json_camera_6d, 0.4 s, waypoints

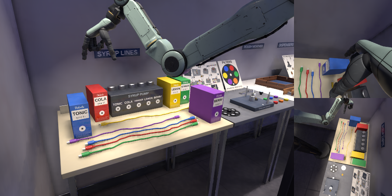R -215 -184 814, 0 94 33, -99 -4 11, 83, tips 19 -13 147, 20 125 148, 8 52 90, -13 48 80. Base. Camera 1364, -1 -94 -33
{"arm": {"position": [-0.215, -0.184, 0.814], "rotation": [-0.121, 0.329, -0.937, -0.993, -0.037, 0.115], "gripper": 0.083, "thumb": [0.019, -0.013, 0.147], "index": [0.020, 0.125, 0.148], "middle": [0.008, 0.052, 0.090], "ring": [-0.013, 0.048, 0.080]}, "base": [0.000, 0.000, 0.000]}

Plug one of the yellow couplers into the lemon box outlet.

{"arm": {"position": [-0.217, -0.183, 0.815], "rotation": [-0.120, 0.329, -0.937, -0.993, -0.035, 0.115], "gripper": 0.083, "thumb": [0.019, -0.013, 0.148], "index": [0.021, 0.125, 0.148], "middle": [0.008, 0.052, 0.090], "ring": [-0.013, 0.048, 0.080]}, "base": [0.096, -0.004, -0.085]}
